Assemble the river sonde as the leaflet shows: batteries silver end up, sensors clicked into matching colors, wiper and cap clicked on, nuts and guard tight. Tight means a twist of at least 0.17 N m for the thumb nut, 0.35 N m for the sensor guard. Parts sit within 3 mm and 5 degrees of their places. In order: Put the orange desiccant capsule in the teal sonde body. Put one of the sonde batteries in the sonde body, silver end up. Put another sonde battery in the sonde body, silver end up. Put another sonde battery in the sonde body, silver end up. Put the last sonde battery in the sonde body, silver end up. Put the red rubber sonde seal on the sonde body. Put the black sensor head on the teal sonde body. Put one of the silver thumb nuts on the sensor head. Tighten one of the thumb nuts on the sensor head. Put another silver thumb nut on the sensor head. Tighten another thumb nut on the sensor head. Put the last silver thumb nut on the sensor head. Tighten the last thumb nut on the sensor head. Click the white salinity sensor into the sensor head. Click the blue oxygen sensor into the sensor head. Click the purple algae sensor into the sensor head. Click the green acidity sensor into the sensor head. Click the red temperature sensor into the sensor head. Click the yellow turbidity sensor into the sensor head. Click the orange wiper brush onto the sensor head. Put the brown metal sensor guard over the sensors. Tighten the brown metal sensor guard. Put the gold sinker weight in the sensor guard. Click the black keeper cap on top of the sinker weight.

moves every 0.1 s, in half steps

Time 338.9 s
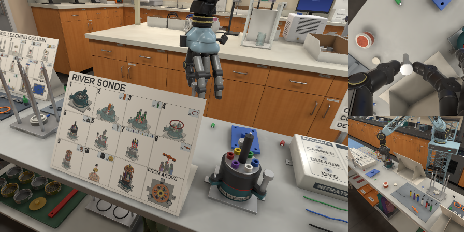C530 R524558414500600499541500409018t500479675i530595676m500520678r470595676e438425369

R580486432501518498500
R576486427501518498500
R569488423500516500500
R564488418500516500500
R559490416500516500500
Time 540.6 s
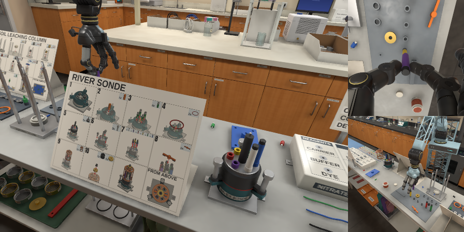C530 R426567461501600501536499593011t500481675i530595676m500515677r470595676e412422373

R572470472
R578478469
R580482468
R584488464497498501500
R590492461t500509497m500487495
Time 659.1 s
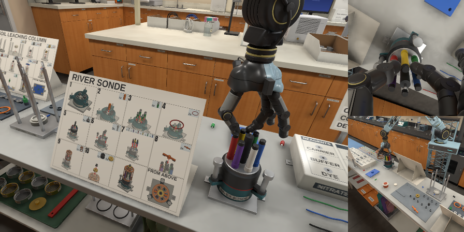C530 R552566364504600499599496514015t500479675i530594676m500517677r470595676e468417341

Ri500517491m500502501r500519490
Rt500500501i500517490r500520488
Ri500516490r500516489
Ri500514489r500512491
Ri500511491r500508493
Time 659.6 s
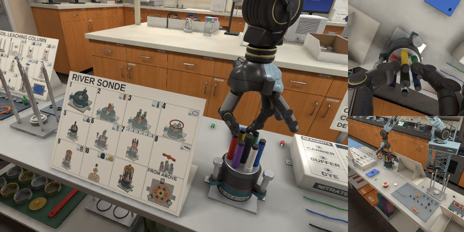C530 R552566364504600499599496514017t500478676i530620661m500519678r470621660e468417341

Rr500505496
hold
hold
R500498500i500501499
R499498502
R500496506
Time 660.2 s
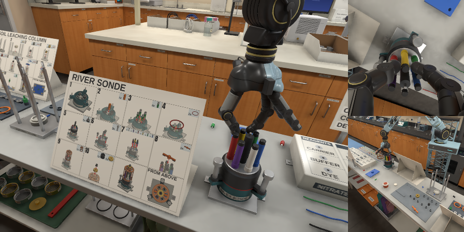C530 R552566364504600499599496514017t500479676i530624657m500519678r470624657e468417341

R499494508
R498486510501500503500
R496480514
R498474516500500504500
R498472516500500504500
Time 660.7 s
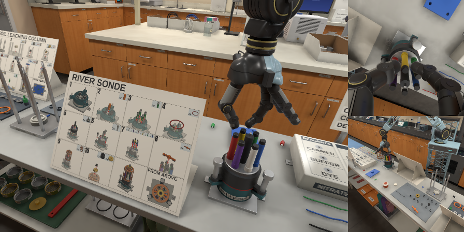C530 R552563366503600500599497514017t500479676i530624657m500519678r470624657e467416341

R499476513500500504500
R499484508
R500492506501500503500
hold
hold
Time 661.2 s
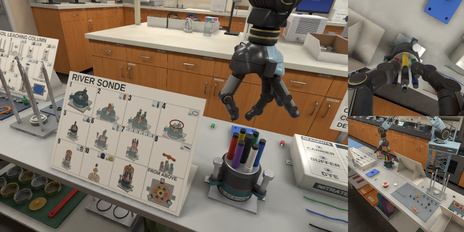C530 R552559369500600500599500514017t500479676i530625657m500519678r470624657e466416340

hold
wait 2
Rt500496501m500504501
Rt500480506m500521505
Rt500459507m500546506
Rt500442501m500558500
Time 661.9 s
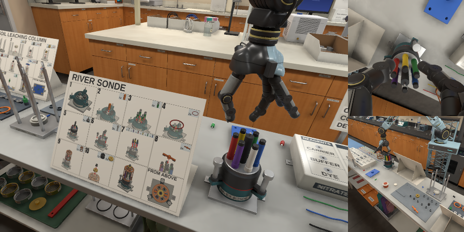C530 R552559369500600500599500514041t500468680i530625657m500532682r470624657e467416340

Rt500449495m500549494
hold
Rt500482494
Rt500490497
Rt500494498
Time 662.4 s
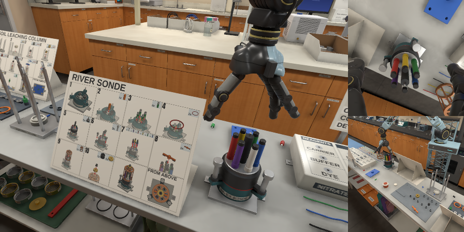C530 R552559369500600500599500514152t500409677i530625657m500590678r470624657e467416340

R498500510500498500500t500502499m500497500
R498498532500496500500t500507500m500493500
R498498558500492500500t500509499m500490500
R495496580498488499500t500510500m500490500
R486498592498486499500t500510500m500490500
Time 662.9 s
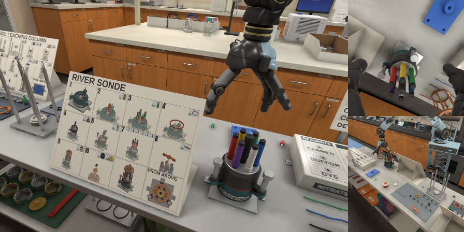C530 R551558380500600500598500519138t500417676i530625657m500579678r470624657e466418345

R475502596500484500500t500508500m500490500
R461504590500484500500t500507499m500490499
R446508584500486500500t500506499m500489500
R432510580503486499500t500506499m500489500
R427512576503486499500t500507500m500489500
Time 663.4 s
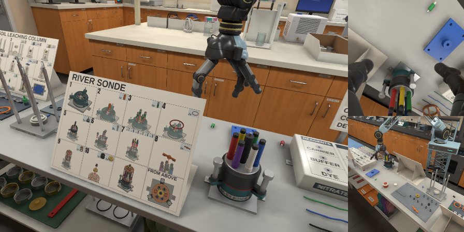C530 R540560403500600500595500533110t500428676i530625657m500562678r470624657e460422354

R426512573500486500500t500508500m500489500
R422514574500486500500t500509500m500489500
R422514574500484500500t500509500m500489497
R420514568500486500500t500509500m500488491
R420514567500486500500t500509500m500489487
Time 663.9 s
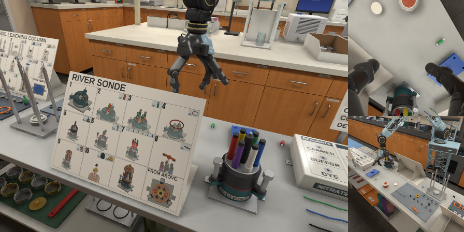C530 R522563420500600500590500544084t500439676i530625657m500546676r470624657e450423362

R416516567502486501500t500510500m500490486
R415518564502486501500t500509499m500491491
R413520557500486500500t500510494m500490495
R411522554500486500500t500511490m500492499
R408524555500488500500t500511486
